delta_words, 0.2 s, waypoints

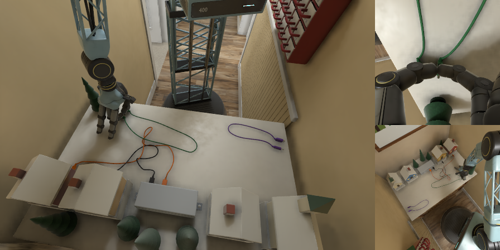R -281 653 478, 0 100 0, -42 1 -91, 0, tips 0 -12 158, 30 120 161, 0 9 161, -30 120 161. Base. Camera 676, 2 84 54, 100 -2 0

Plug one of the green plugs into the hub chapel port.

R right 0t500502499i500502497m500498500r500502497
